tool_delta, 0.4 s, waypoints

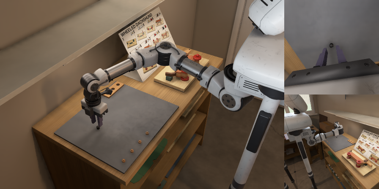R -217 904 893, 0 100 0, 84 0 -55, 29. Base. Camera 956, -1 64 77, 100 1 0

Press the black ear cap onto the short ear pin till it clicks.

R502500527
